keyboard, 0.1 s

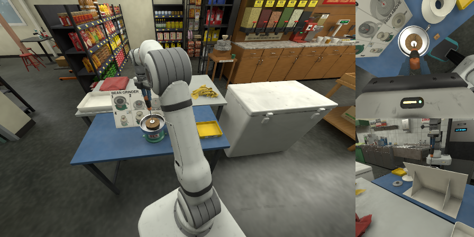R -181 409 618, 2 100 -2, 85 -3 -52, 24. Camera 1558, 0 68 73, 100 0 0

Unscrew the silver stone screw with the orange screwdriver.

> r3 x10
